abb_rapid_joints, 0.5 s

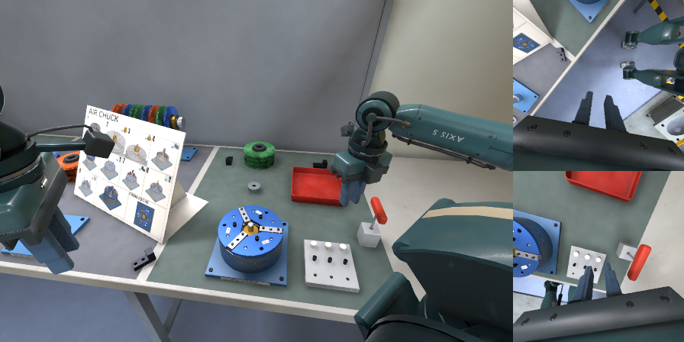R joints 91 103 -87 119 -88 93 33, 296 -471 158, 1 1 -100, -29 -96 -1, 19. L joints 123 19 -106 101 -60 81 -31, 399 31 259, 0 0 -100, -96 27 0, 22. Torso joints 421. Base. Head -37 34. Camera 100 -53 517, 66 -50 -57, -60 -80 0
T_ROB_R: MoveAbsJ [90.9,102.9,-86.8,118.6,-87.8,93.0,32.7], vmax, fine, tool0;
T_ROB_R: g_MoveTo 19.5;
T_ROB_L: MoveAbsJ [123.2,19.3,-106.3,100.9,-60.0,80.9,-30.8], vmax, fine, tool0;
T_ROB_L: g_MoveTo 21.9;
Set_torso [420.7];
Set_base [0.0,0.0,0.0];
Set_head [-37.1,34.5];

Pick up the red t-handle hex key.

T_ROB_R: MoveAbsJ [89.8,112.6,-85.8,113.7,-88.1,92.8,44.6], vmax, fine, tool0;
T_ROB_L: MoveAbsJ [123.3,19.3,-106.2,100.8,-59.9,81.0,-30.9], vmax, fine, tool0;
